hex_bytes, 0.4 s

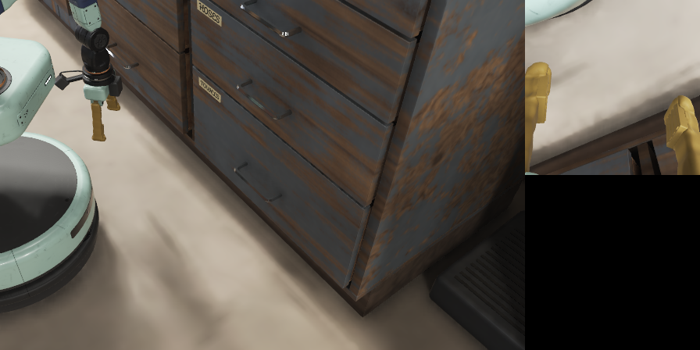R -315 868 1051, 0 100 0, 11 0 99, 100. Camera 1132, 4 70 72, 100 -6 0

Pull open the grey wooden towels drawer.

8028019A7800800800000
